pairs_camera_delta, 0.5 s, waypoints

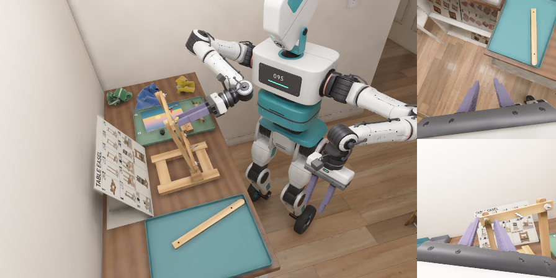R -103 -69 1064, -91 41 0, -16 -36 92, 43. L 344 211 948, -10 83 54, -69 -45 56, 42. Base. Camera 1042, -9 -72 -69

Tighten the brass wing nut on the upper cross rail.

R: position x=+1 y=+0 z=+1 rotation rx=+55.3 ry=-25.1 rz=-0.8 | L: position x=+0 y=+0 z=+0
